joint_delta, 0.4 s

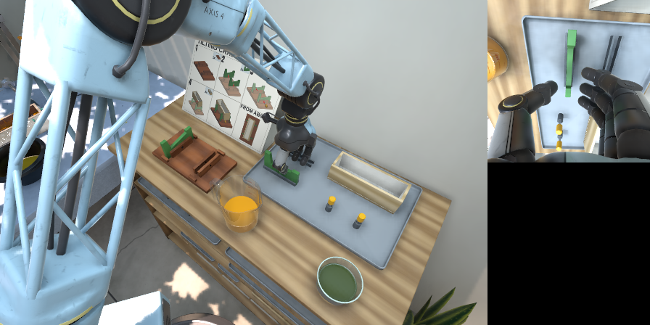R joints 41 35 -13 103 11 43 -6, 477 -510 95, 0 0 -100, 60 -80 0, 39, tips 0 -32 176, 30 30 178, 0 30 178, -30 30 178. Torso joints 516. Base. Camera -10 -265 756, 62 -13 -78, -25 -97 -4

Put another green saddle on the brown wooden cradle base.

R509506511502494490505492t500504500i500497500m500496500r500496500 B500500500
